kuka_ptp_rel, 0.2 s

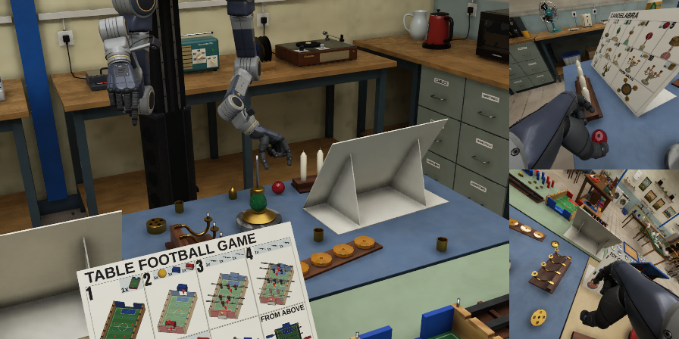R joints 86 7 -35 134 18 -104 -12, 303 -401 369, 0 0 -100, 88 -47 0, 38, tips 15 10 124, 15 83 126, 6 44 74, -10 40 66, -21 39 59. L joints -68 -7 12 81 -46 -78 144, 373 76 105, 45 -20 -87, -40 -92 0, 43, tips 15 -8 124, 15 -86 126, 6 -44 74, -10 -40 66, -22 -39 60. Torso joints 835. Base. Camera 1548 -1180 811, -66 64 -39, 71 71 -3

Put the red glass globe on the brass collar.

R: PTP_REL {A1 0.20, A2 0.05, A3 0.23, A4 -0.07, A5 0.26, A6 -0.04, A7 -0.27}
R: GRIP(38.6)
L: PTP_REL {A1 0.20, A2 1.48, A3 -0.42, A4 -5.53, A5 -1.01, A6 2.63, A7 3.77}
L: GRIP(42.4)
